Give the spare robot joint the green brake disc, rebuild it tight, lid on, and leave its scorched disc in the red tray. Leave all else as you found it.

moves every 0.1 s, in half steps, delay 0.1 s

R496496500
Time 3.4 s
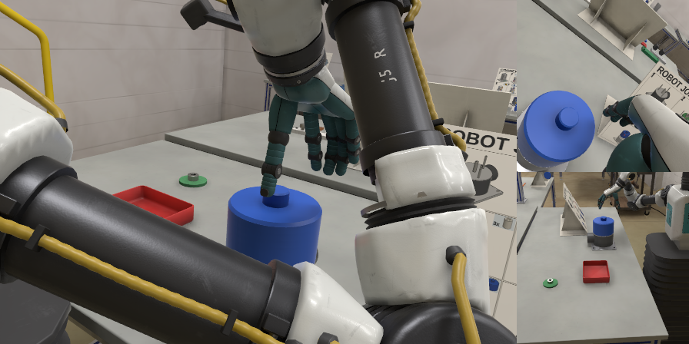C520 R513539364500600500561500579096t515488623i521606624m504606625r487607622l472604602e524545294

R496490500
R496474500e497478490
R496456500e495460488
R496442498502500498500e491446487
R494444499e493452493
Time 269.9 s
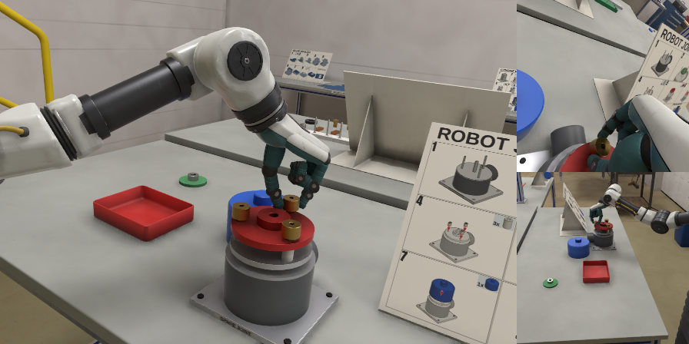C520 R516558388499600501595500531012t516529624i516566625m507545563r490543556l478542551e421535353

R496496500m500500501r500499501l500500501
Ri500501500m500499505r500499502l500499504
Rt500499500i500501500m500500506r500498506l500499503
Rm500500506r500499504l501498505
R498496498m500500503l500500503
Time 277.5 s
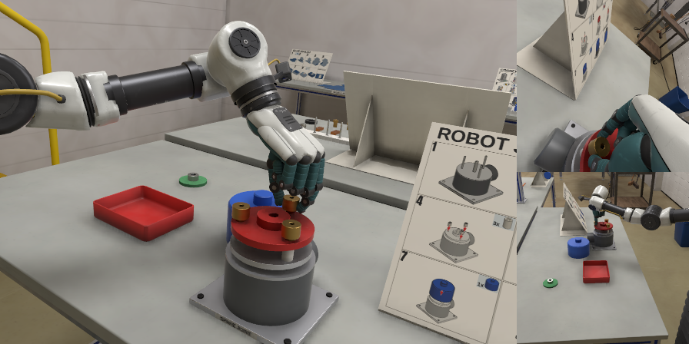C520 R516558388499600502581502442009t515530624i516564625m507544569r490540562l479539556e420524376

R496496498500458498500i501490497m500500497l500500498
R496496498500434498500
R498496498502418498500m500500497r500501498l500501498
R498494498502412500500
R496496498502408500500
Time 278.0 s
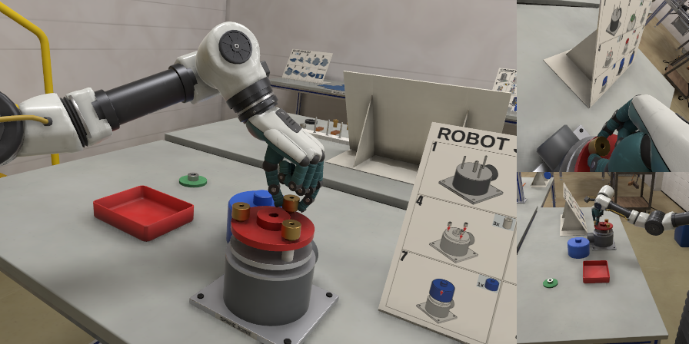C520 R516559388499600501597501477009t516530624i515564625m507544565r490540559l479539553e419533365

R496496498502416498500m500501499r500501498l500501499
R496494498502448498500
hold
R496496500500496500500t499509498r499502499l500501499
hold
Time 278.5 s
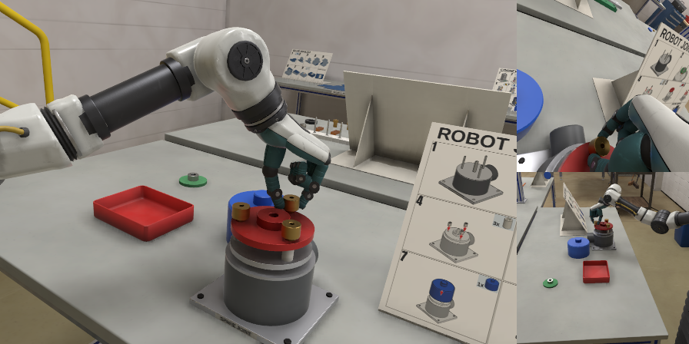C520 R516559388499600501595500531009t516530624i515564625m507544563r490542556l478541551e421535353

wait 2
Rt500504499i501495499
Rt500499500i500501500
Rt500497500i500502500
Rt500496500i500504500
hold
Ri500502500m500500501r500499501l500499501
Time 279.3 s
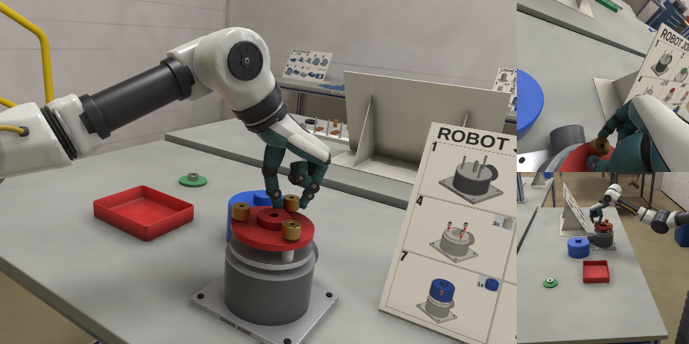C520 R516559388499600501595500531013t516528624i515567625m507545563r490543556l478542551e421535353

Rt500498500i500501500m500499505r500500503l500498504
Rt499498500i500501500m500500506r500499505l500499503
Rm499500506r501497505l501499505
R498494498m499500506r500498506
R498494498500522500500m500499504
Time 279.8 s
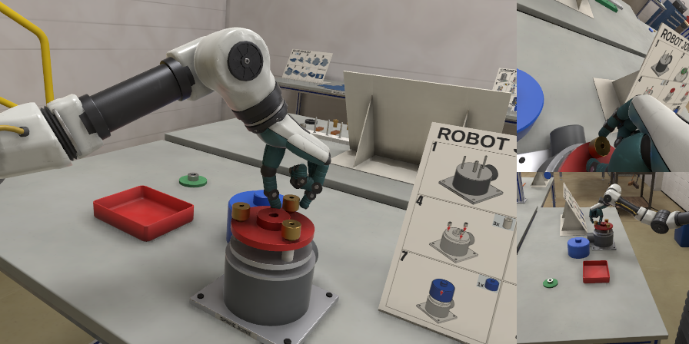C520 R516559388499600501595500531018t515524624i515570625m506544570r490541561l478540555e421535353

R496494498500556502500m500499503r500501503l500500502
R494496503500582502500m500500502r500500502l501499503
R496494502500590500500
R496496500498588500500
R496496498498582500500
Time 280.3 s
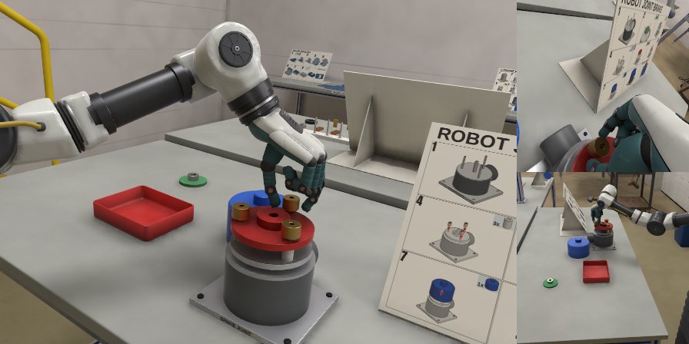C520 R516558388499600502597502478017t515524624i515570625m506543574r490540566l479539560e419534363

R494494499498570500500
R494494499498542500500
hold
hold
hold
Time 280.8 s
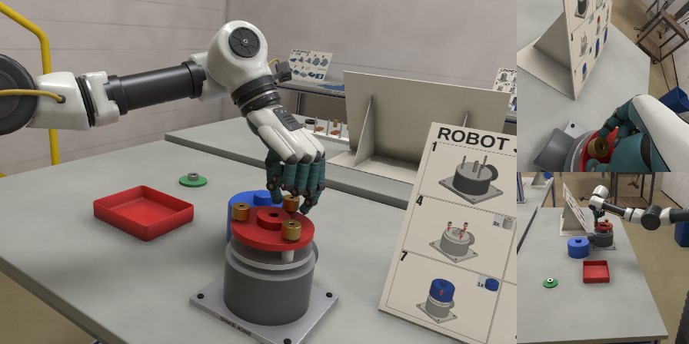C520 R516558388499600502581502442017t515524624i515570625m506543574r490540566l479539560e420524375

Rt500504500i500496500
hold
Ri500496500
Rt500503500i500497500
Ri500497500l500500499
Rt500507499i501493498m500500497r500500498l500500498
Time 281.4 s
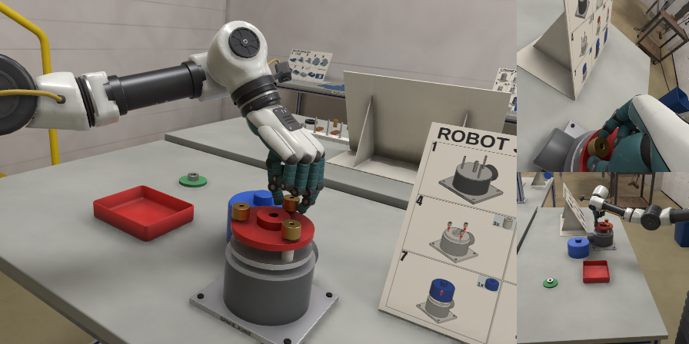C520 R516558388499600501581502442011t515528624i515566625m506543574r490540566l479539560e419524375

Rt501510498i502490497r500500497l500500497
Rm500500497l501500497
Rt501510497i501490497m500500497r500500497
Rm500500497r500500497l501501497
R496496498500494500500m500500497
R496494498500470498500m500500497r500500497l500500498
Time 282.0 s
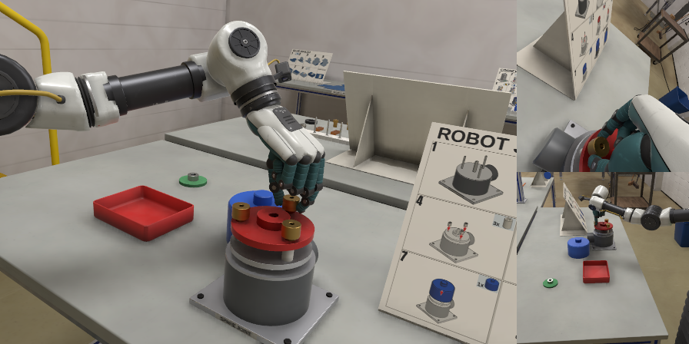C520 R516558388499600501582502442009t515530624i515564625m506544569r490540561l480539555e419524375

R496494498502442498500m500500497l500500498
R498494498502424498500m500500497r500501497
R498494498502414500500
R498494500500410498500m500501498l500501499
R498494500502410498500
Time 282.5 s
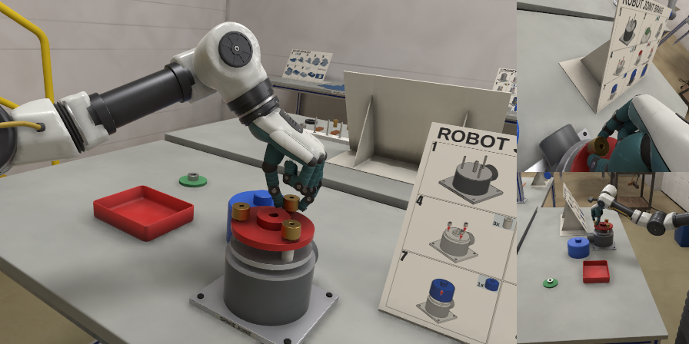C520 R516558388499600501600501494009t517530624i515564625m506544565r490541558l479540552e419534363

R496494500502432498500m500501498r500501499
hold
Rt499509498l500501499
Rr499501499
R496494500
R496494500500498500500
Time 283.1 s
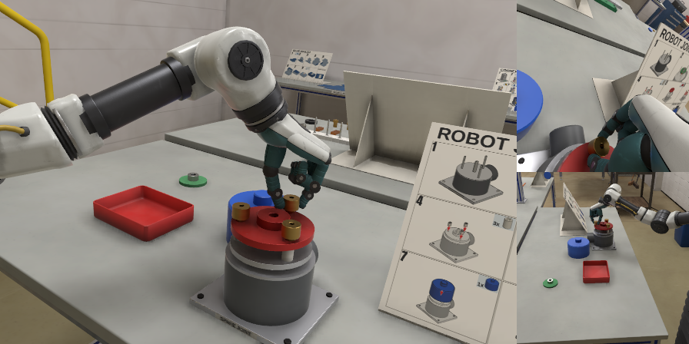C520 R516558388499600501595500531009t516530624i515564625m506545562r490542556l479541551e421535353

Rt499509498r500501499
Rt500504499i501496499
Rt500499500i500501500r500499500
Rt500497500i500503500r500499500
Rt500496500i500504500
hold
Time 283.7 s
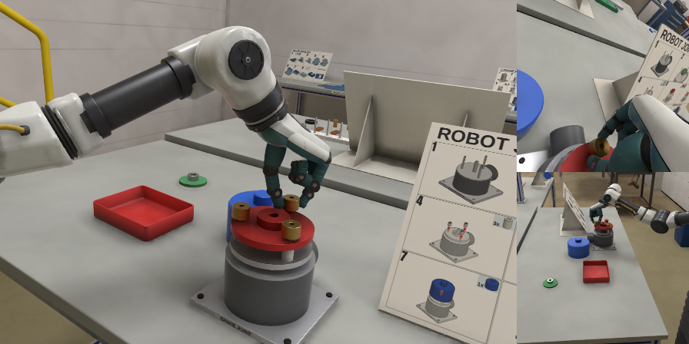C520 R516558388499600501595500532012t516528624i515565625m506545562r490542556l478542551e421534353

Rt500497500m500499503r500499502l500499502
Ri500501500m500499506r500499506l500498505
Ri500501500m500500507r500499505l500499504
Rm500500506
R498496498500502500500m500500505r500500502l500500502
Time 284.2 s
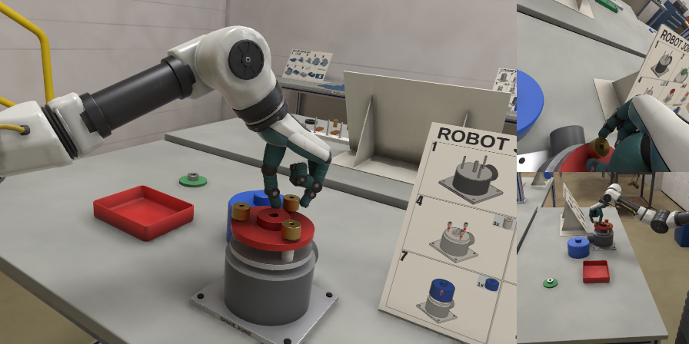C520 R516558388499600501595500532017t516525624i515569625m506544568r490541561l478540555e421534353

R498496498500526500500m500499504r500500502
R496496500500558500500m500500502r500500502
R494496503500582502500t500499500m500500502r500500502l500500502
R496494502500590502500r500500502
R496494502498588500500r500500502
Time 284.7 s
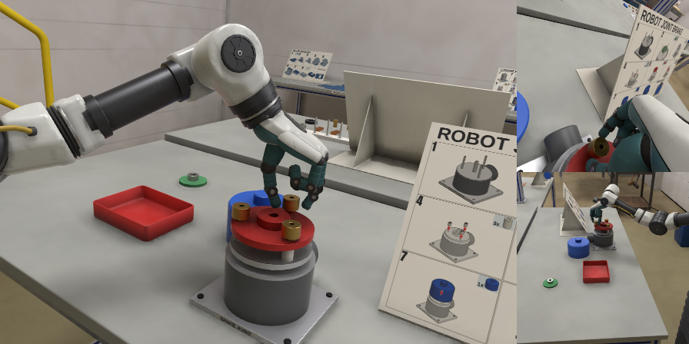C520 R516558388499600502600501500017t516524624i515570625m507543573r490541564l478540557e420535360

R496494500498580500500r500500502l501499502
R496496498498566500500
R496494496498540500500
R494496499498516500500
hold
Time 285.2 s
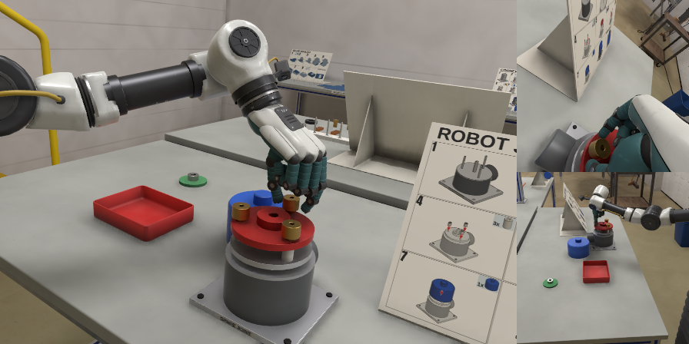C520 R517558388499600502582502443018t516524624i515570625m507543574r490540566l479539560e420523375

hold
Ri500501500
Rt500504500i500497500
hold
hold
Rt500503500i500497500
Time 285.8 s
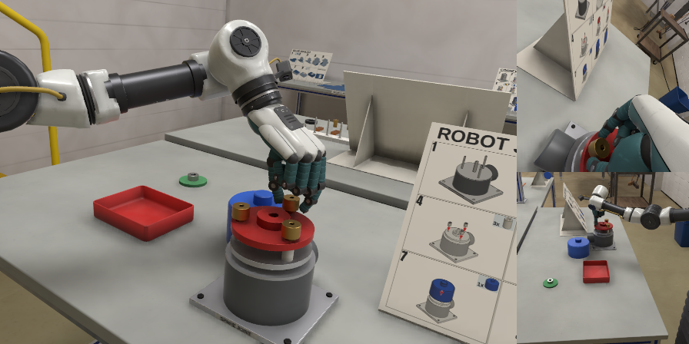C520 R517558388499600502581502442014t516527624i515567625m507543574r490540566l479539560e420523376

Ri500497500
Ri500498500r500500499l500500499
Rt500506499i501495499m500500497r500500497l500501498
Rt500510497i501492497l501500497
Rm500500497r500500497l501500497
Rt501511497i501491498m500500497r500500497l501500497
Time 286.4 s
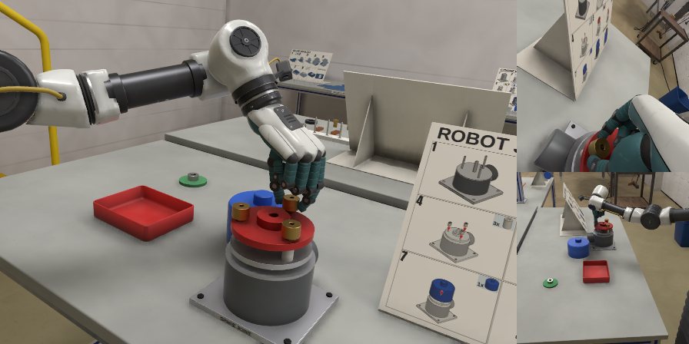C520 R517558388499600502581502442010t516529624i516564625m507543572r490540564l479539558e420523376

Rm500500497r500500497
Rm500500497r500500497l500500498
R496496498500484500500m500500497r500500497l500500498
R496496498500456498500
R496496496500434498500m500500497r500501497l500501498
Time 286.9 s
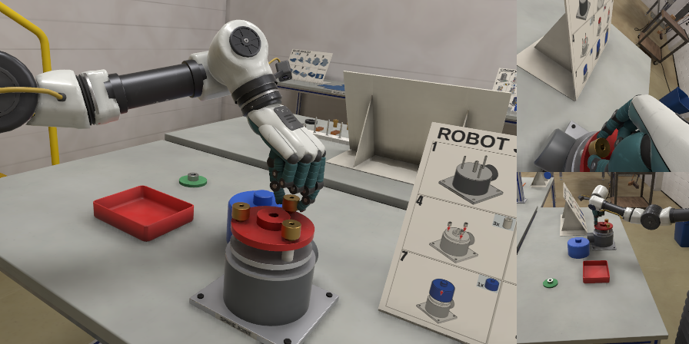C520 R517558388499600502583502444009t515529624i516563625m507543568r490540560l479539554e420524375

R496496496502420498500
R496496498502412500500
R496496498502408500500t498510498m500501498r500501499l500501499
R496496498500416498500
R498496498502446498500
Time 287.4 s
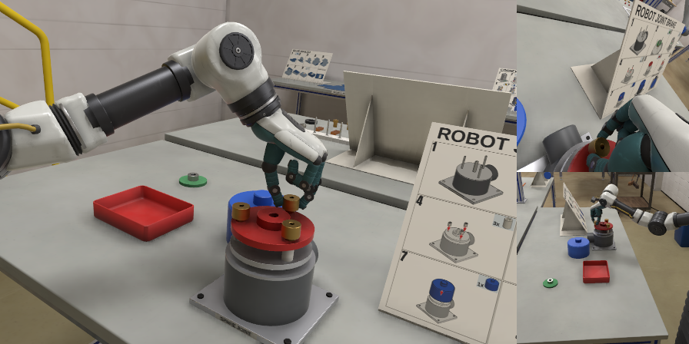C520 R516558388499600501600501508009t517530624i516564625m507544564r490541557l479540552e420535358

Rm500501499r499501499l500501499
R498496500502496500500
hold
R498496498500500500500t498509497r500501500
Rt499504499i500496499
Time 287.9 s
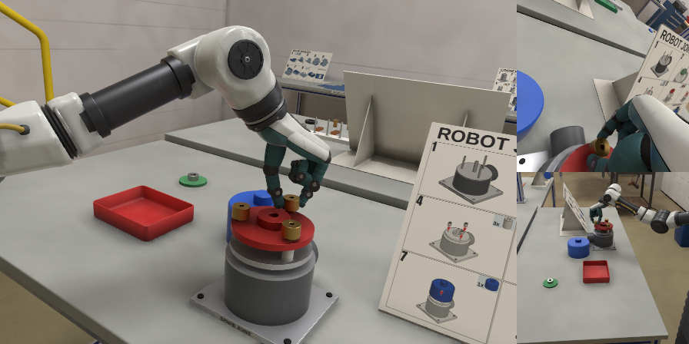C520 R516558389499600501595500531010t517530624i516563625m507545563r490542556l478542551e421534353

Rt501500500i500501500r500499500
Rt500498500i500503500r500499500
Rt500496500i500505500
R496496500
Rt500497500i500502500m500500501l500500501
Rt499498500i500501500m500499505r500499502l500499503
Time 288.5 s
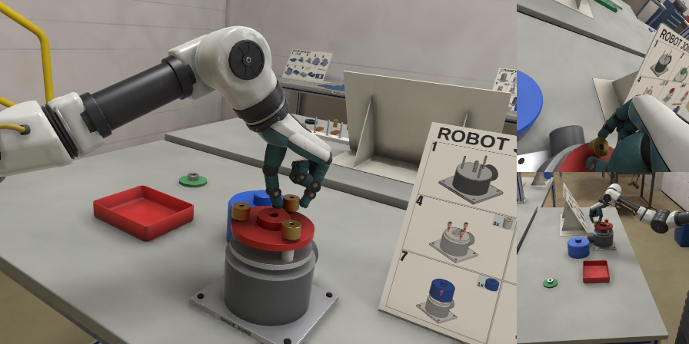C520 R516558388499600501595500531016t517526624i515568625m507545563r490542556l478542550e421534353

Ri500501500m500499506r500499506
Rm500500506r500499505l501498505
Rt499499500m499500506l500499503
R496496498500522500500m499499505r500500502l501498503
R496496498500556500500r500500502l501499503
